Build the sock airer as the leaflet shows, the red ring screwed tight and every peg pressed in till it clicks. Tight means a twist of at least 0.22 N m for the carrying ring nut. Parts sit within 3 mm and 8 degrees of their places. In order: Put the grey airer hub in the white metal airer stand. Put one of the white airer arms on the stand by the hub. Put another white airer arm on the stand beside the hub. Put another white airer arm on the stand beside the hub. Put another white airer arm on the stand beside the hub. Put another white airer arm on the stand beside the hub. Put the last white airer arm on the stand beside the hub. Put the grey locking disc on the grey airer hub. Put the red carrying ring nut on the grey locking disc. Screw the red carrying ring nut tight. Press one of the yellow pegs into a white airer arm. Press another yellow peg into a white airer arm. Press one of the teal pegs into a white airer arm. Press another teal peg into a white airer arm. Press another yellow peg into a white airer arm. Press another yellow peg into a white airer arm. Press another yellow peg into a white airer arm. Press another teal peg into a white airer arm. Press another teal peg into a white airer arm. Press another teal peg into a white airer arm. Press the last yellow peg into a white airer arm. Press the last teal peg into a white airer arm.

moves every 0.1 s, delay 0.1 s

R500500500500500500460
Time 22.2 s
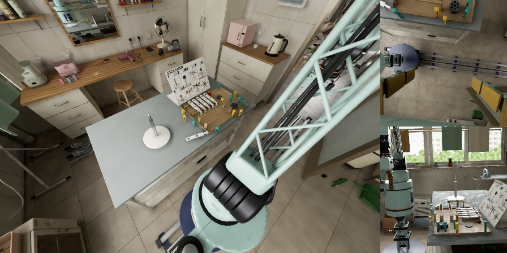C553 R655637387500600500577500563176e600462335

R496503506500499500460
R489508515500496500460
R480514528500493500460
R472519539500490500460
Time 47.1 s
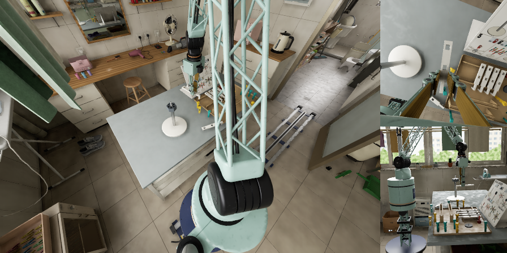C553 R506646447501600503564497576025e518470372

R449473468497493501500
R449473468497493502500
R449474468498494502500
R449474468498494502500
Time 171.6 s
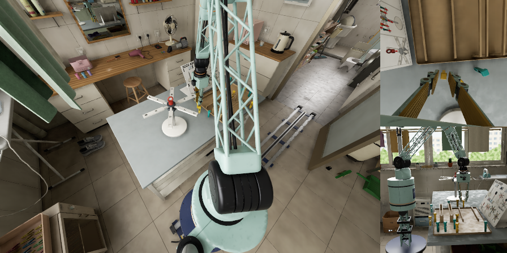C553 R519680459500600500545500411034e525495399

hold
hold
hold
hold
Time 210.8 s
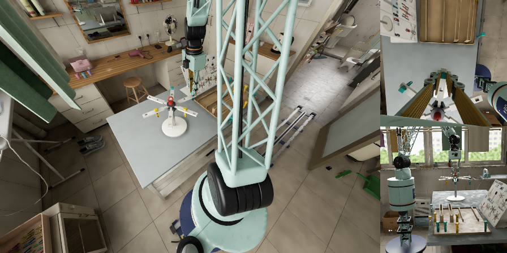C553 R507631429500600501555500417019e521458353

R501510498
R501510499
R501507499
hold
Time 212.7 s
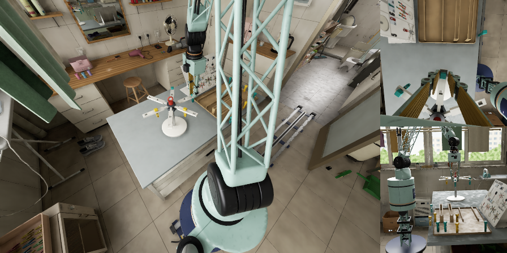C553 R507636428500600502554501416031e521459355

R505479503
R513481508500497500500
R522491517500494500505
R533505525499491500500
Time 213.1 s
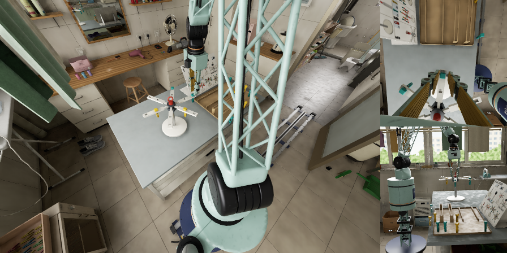C552 R510629430500600502555502417031e523457352

R543514530499489500500
R547519534500489499500
R549519534501489499500
R548519534501488499500
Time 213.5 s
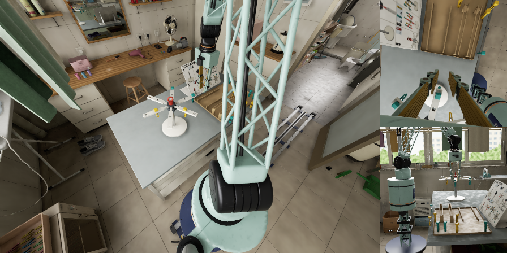C553 R527634442499600500568501426036e532463363

R549520535501488498500
R548520535502489498500
R548519534502489498500
R549519534502489498500
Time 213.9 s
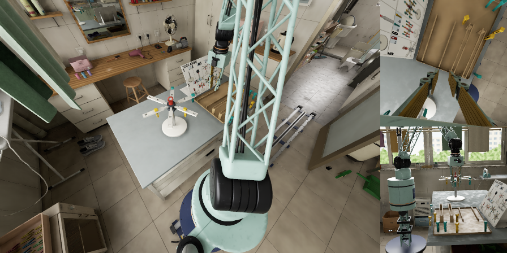C553 R548642458498600499580501440036e544473377

R549520534502488498500
R549520534502488498500
R548519535502489498500
R548520535502489498500
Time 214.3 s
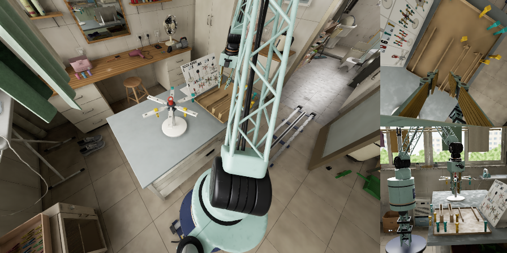C553 R570651473498600498589501455036e556486390

R549520534503488498500
R548519534503488498500
R545519533502489498500
R537523527502491498500
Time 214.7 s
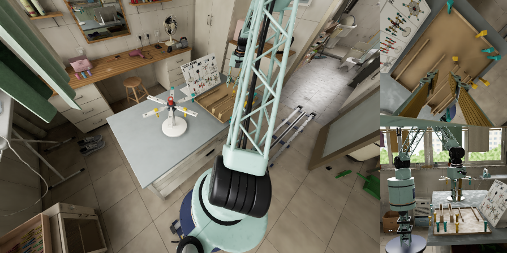C553 R591659488499600498596501472036e569501401

R527526520503494498500
R514523511503497498500
R504518504
R500510501
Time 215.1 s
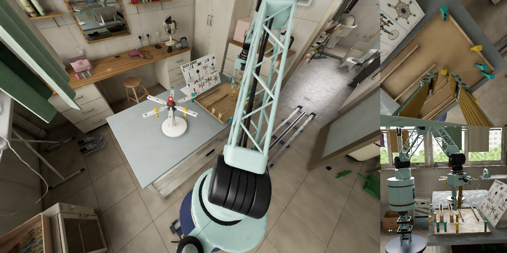C553 R603669497499600498598501482036e577515408

hold
hold
hold
hold
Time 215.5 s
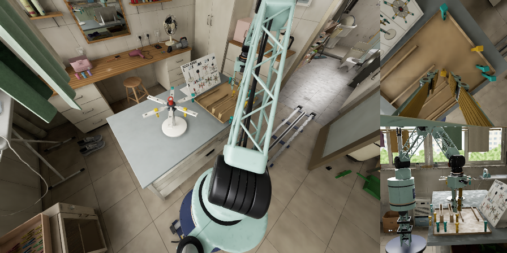C553 R603672497500600499598500482036e577515408

R499508500
R499515499501500500500
R499518499
R500513499
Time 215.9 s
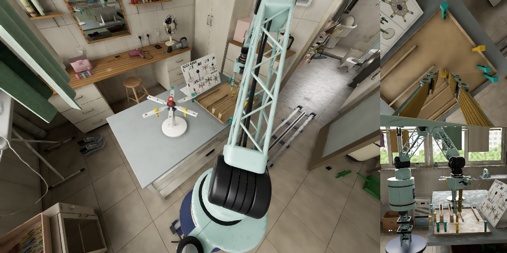C553 R603675497500600500598500482036e577517409

R500507500
R500503500
hold
R500500500500500500464
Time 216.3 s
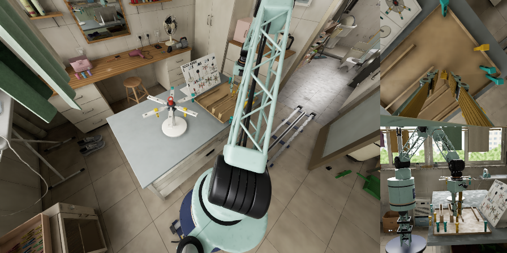C553 R603679497500600500598500482036e577519410

hold
hold
hold
hold
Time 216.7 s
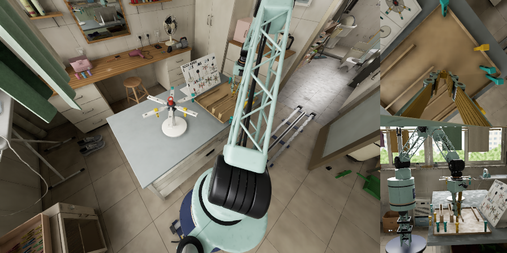C553 R603679497500600500598500482021e577519410

hold
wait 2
R500488500
R500474500
R500461499
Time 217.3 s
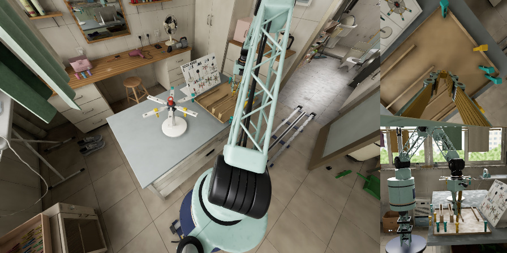C553 R603678497500600501598500482021e577517409

R500459500
R500466500
R500478500
R500491501
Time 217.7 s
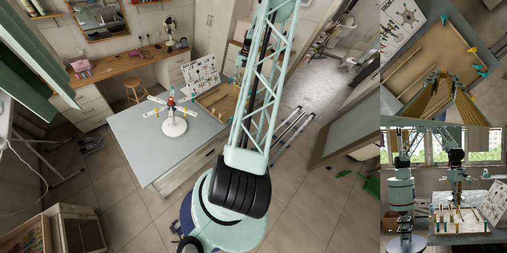C553 R603660497500600501598500482021e575508404

hold
hold
hold
R488495494
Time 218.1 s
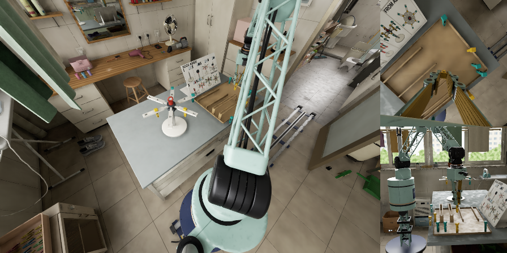C553 R603658497500600500598500482021e575507403

R475491487500501500500
R460485480500502499500
R450483475500503500500
R444481472499503500500
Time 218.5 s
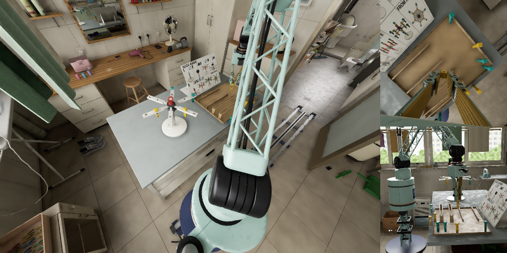C553 R593655492501600502598500480021e569500399

R443480471498503501500
R443480471497503502500
R444481472498502502500
R444481472498502502500
